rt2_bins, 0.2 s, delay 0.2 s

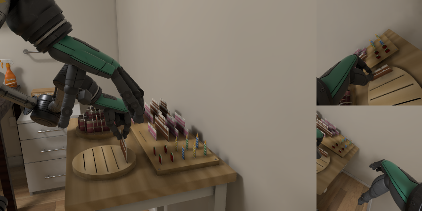R 432 -244 214, 0 0 -100, 100 0 0, 96, tips 15 -12 123, 21 106 124, 4 106 125, -13 107 122, -28 104 102. L 509 32 62, 11 12 -99, -99 -8 -12, 0, tips 15 -41 124, 16 -53 126, 7 -45 64, -10 -42 58, -22 -41 52. Base. Camera 399 -671 355, 29 92 -28, 95 -30 -1

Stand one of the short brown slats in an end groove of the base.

0 128 128 128 128 128 128 0 128 128 128 128 128 128 128 128 128 128 128 128 128 128 128 128 128 127 128 128 128 255 128 128 128 128 128 128 128 128 128 128 128 128 128 128 128 128 128 128
